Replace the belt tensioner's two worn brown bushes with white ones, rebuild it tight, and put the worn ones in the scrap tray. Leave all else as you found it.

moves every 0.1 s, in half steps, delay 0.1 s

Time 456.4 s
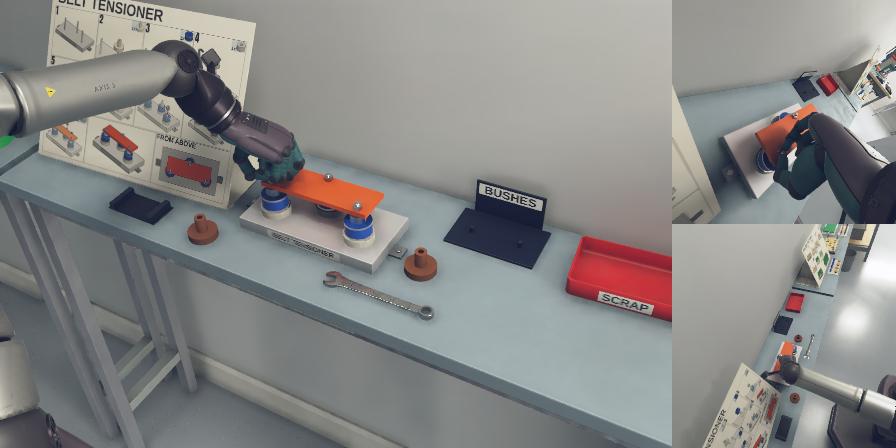C540 R466665482499600500599501488002t517534606i518558609m507545563r490542556l478542551e382596416

R498500501499582498500
R498500501498556501500
hold
R500500500498514501500
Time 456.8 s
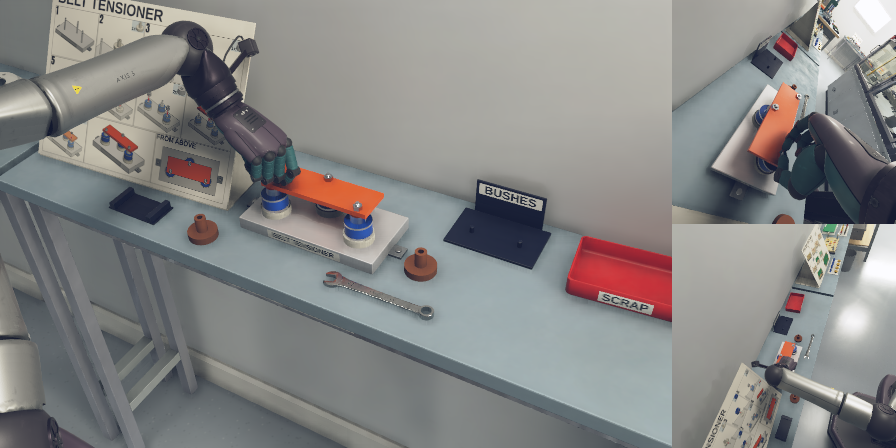C540 R466665482500600500580500440002t517534606i518558609m507545563r490542556l478542551e388607427

hold
hold
Ri503488492r500501499
Rt501507496i502491494
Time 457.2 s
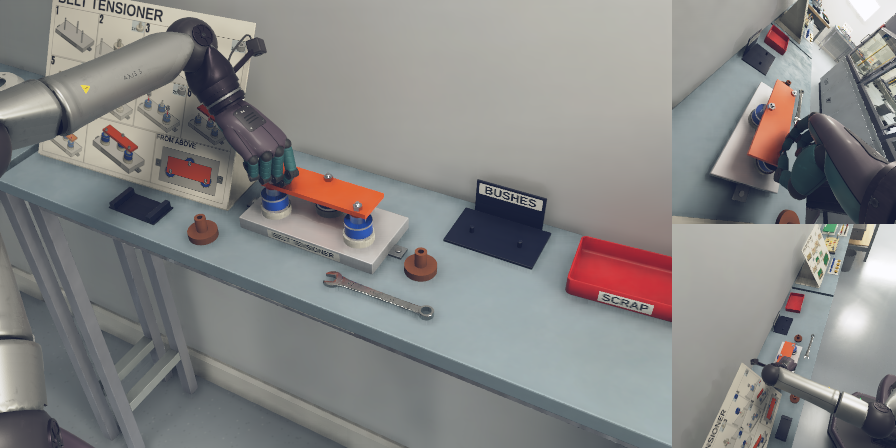C540 R466665482500600500578500437002t517534606i518558609m507545563r490542556l478542551e388608427

R501500502500494500500t500503499i499496498r500501500
R500498500500486500500t500499500i496502501r500499501
R499496498500464500500t501497500i498503501
R499496498500440500500t501495500i499506500
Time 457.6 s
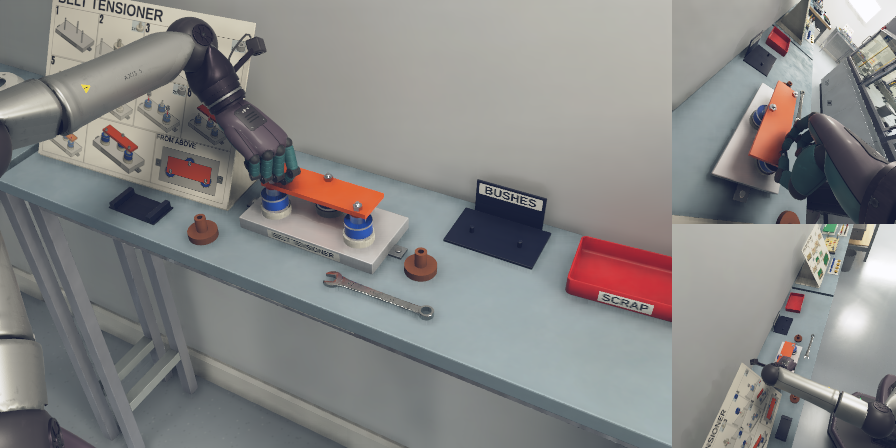C540 R466665482500600500579500439002t516534606i518558608m507545563r490543556l478542551e388608427

R501496497500410500500t501497500i499507499m500499505r500500503l500499501e457438441
R503496496500388500500i500504499m500498507r500499504l501498505
R503498496500372500500m500498507r500499503l500499504
R503498496500364500500m499500506r500499506l501499506
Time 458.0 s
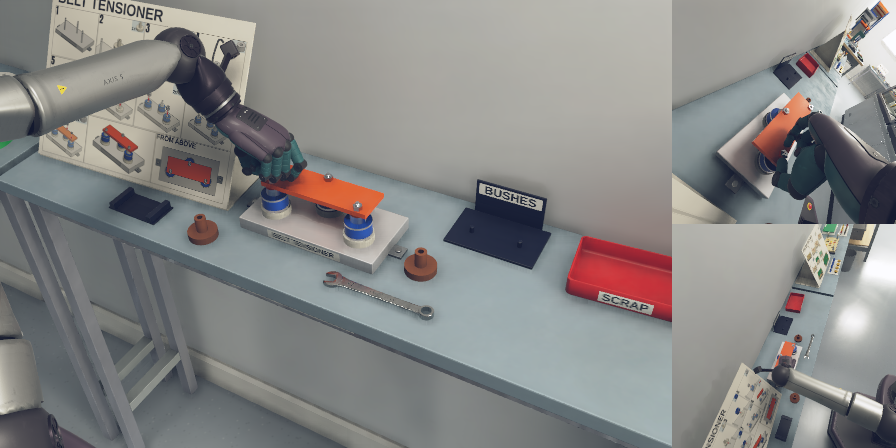C540 R467665483499600500599501485009t517530606i518565608m507543568r490541560l478540554e383594415

R503500496502362499500m499501505
R501500497502362499500r500500504l501499504
R501498497504372498500r500500502l500500502
R500492500505384497500l500500501
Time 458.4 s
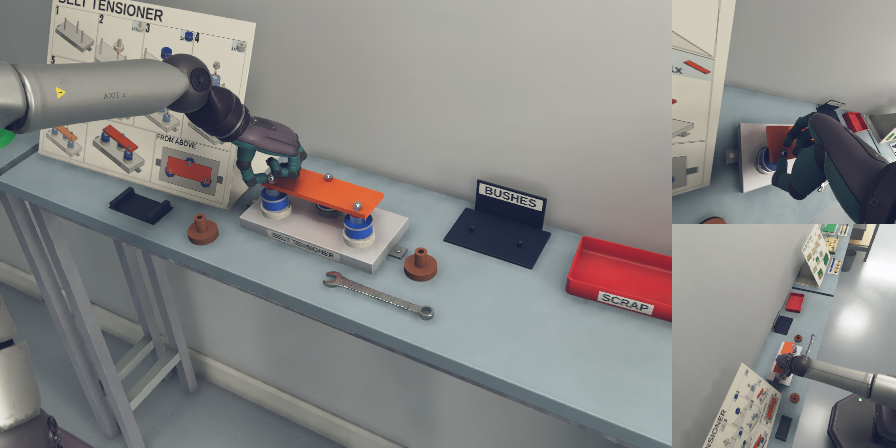C540 R467666482498600498587503549009t517530606i518565608m506543574r490540565l479539558e393580403

R500490500505396497500
R500490500504400498500
R502490499504402500500
R503490501504396500500e620506470
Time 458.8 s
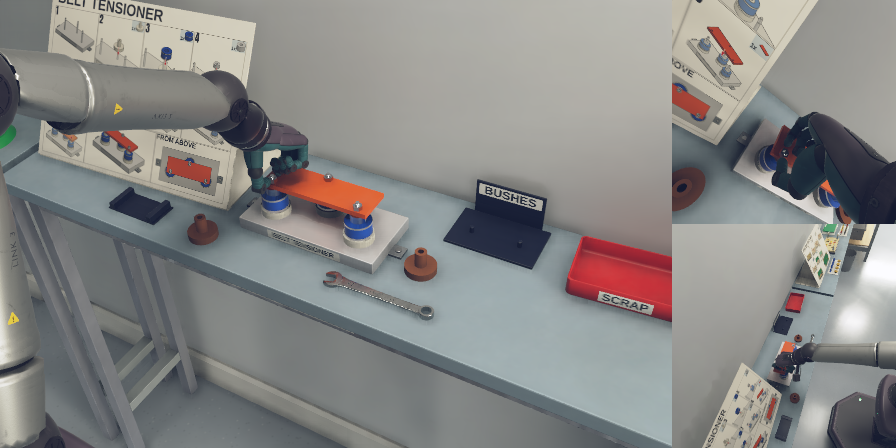C540 R467666482500600498543502590009t517530606i518565608m506543574r490540566l479539559e416571391

R503490501504386503500
R501492502504374503500
R501494502504366503500
R502496499505366504500
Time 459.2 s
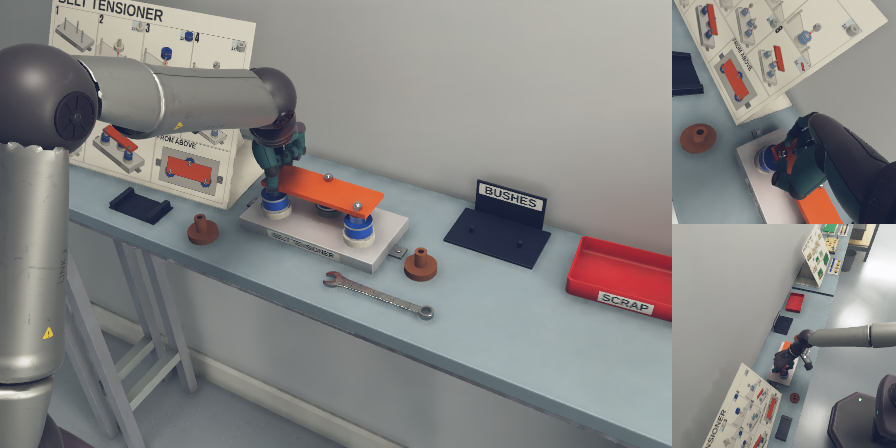C540 R467665483501600498484502599009t517530606i518565608m506543574r490540566l479539559e435573388

R502500499502378504500
R503502496502402504500
R503504496499436503500
hold
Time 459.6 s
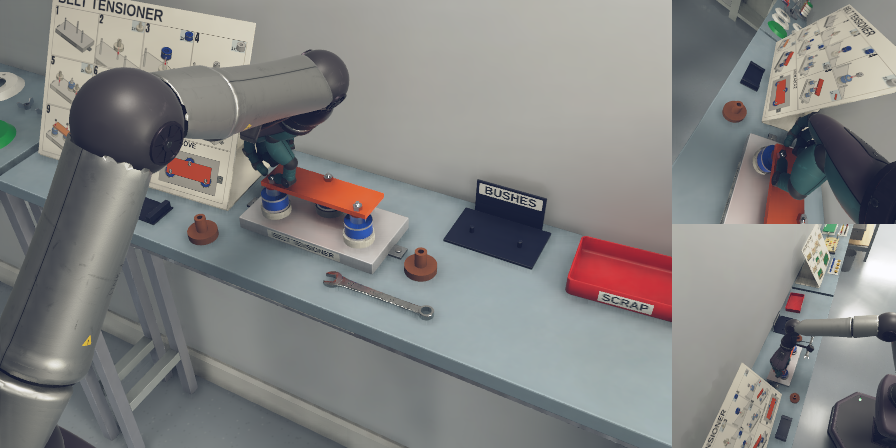C540 R466665484501600500426501567009t517530606i518565608m506544574r490540566l479539559e449583395

hold
hold
hold
R501498497501502502500t500502500i500498500
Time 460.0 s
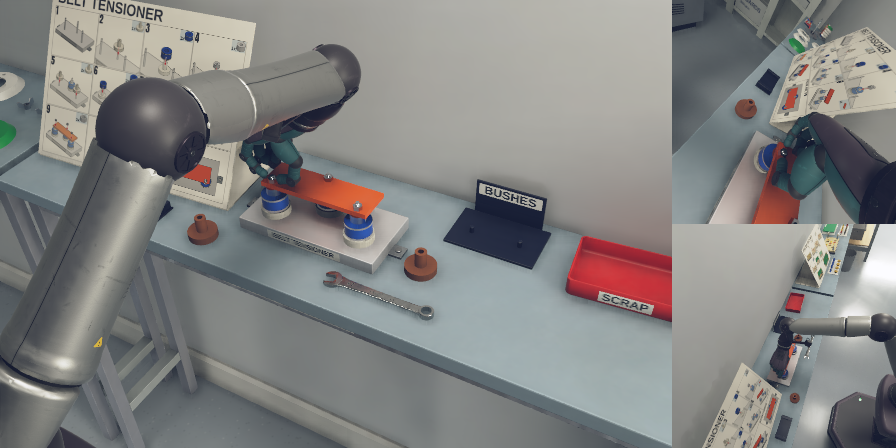C540 R467666483500600500417500556009t517530606i518565608m506544574r490540566l479539559e452587397

R499498498500504500500t500505500i500495500
R501498497500508500500
R499498498500514500500i500495500
R501498497500530500500i501495500
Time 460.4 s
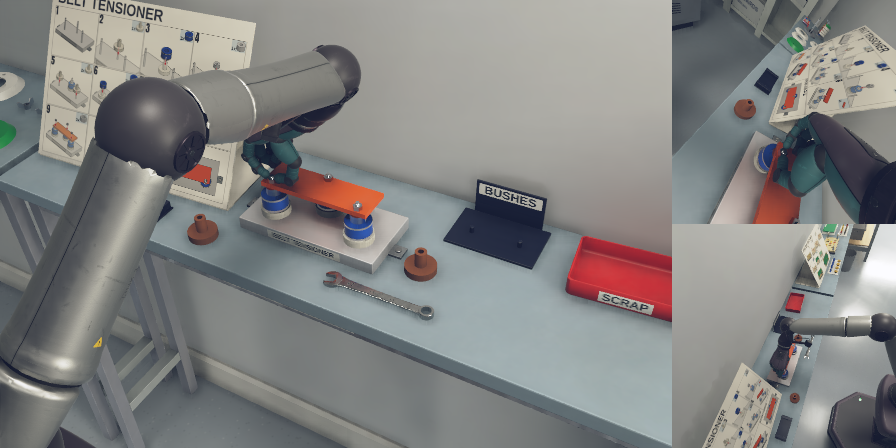C540 R467666483500600500419500559003t517534606i518560608m506543574r490540566l479539559e452586397

R501498497500552500500t500496500i501495500
R500498496502582499500t500499499i500498498
R500500496502608499500t501504498i501495496m500500498r500500498l500500498e424438459
R502498495502624499500t501510496i501492494m500500497r500500497
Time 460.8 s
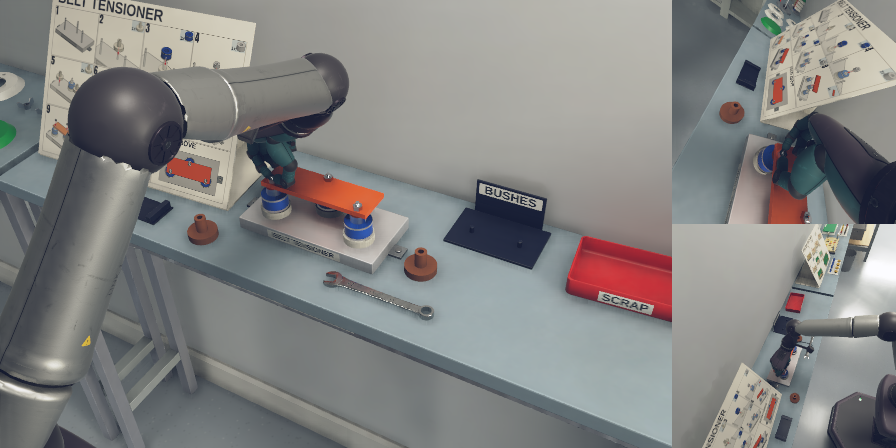C540 R467666483500600499440500580003t517532606i518558608m506543574r490540566l479539559e448582393

R501498493500628500500i502491495m500500497l501500497
R501498493502622499500t501510496i502489495m500500497r500500497
R499500494502614499500t501510495m500500497r500500497l501501498
R499500494502606499500m500500497l500500498
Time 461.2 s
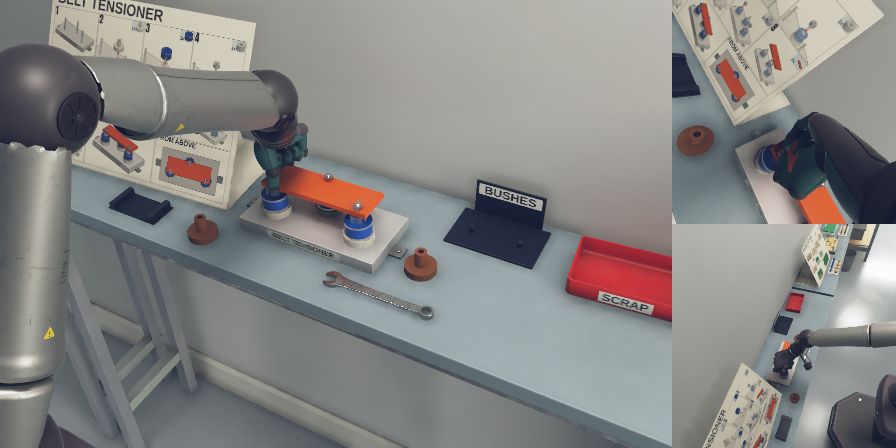C540 R467666483500600499512501599002t517534606i518558608m506544569r490540561l479540556e428571388

R497500495502600499500i502489494m500500497r500500497l500500498
R498502496502598499500e361516554
R496502497500600500500m500500497r500501497l500501498
R496502497499608498500
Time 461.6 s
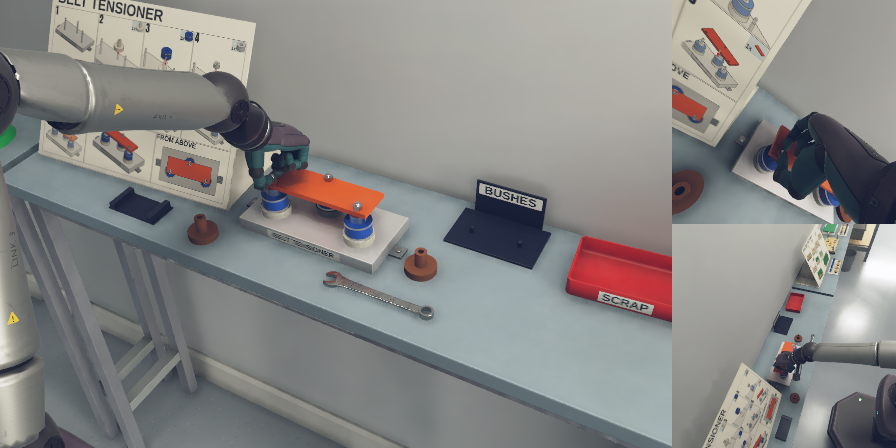C540 R467666482498600500562501578002t518534605i518558608m506544566r491540558l479540553e408572395

R496500497499616498500m500500497l500501498
R497498499498624496500m500501498r499501499
R496498500498630496500
R496498502498632496500
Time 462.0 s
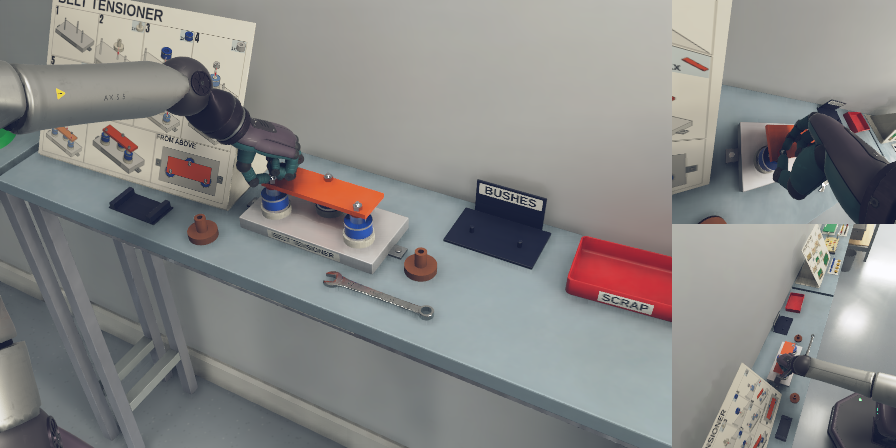C540 R467666482498600500597502524002t518534606i518558608m506544563r490542557l478541552e386586409

R496498502498628496500r500501499l500501499
R496500502498620496500
R498500501499604498500
R498500501499580498500
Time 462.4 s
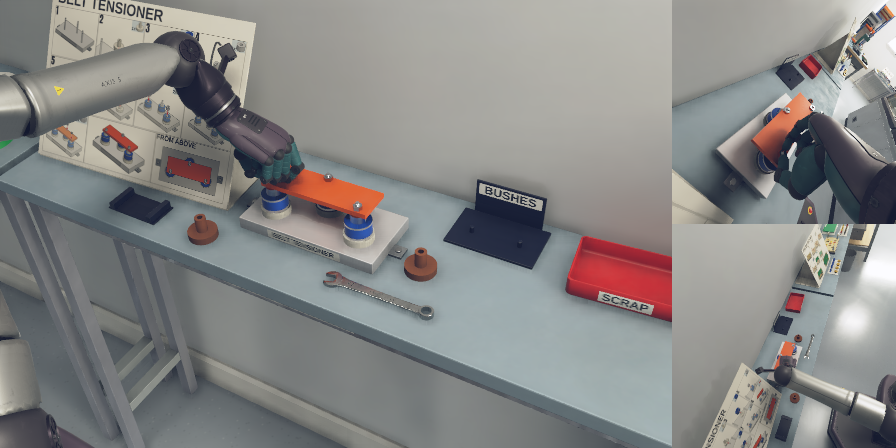C540 R466665482499600501594501465002t517534606i518558608m506545563r490542556l478542551e383599420

R498500501498556501500e533550541
R500500500498532501500
hold
hold
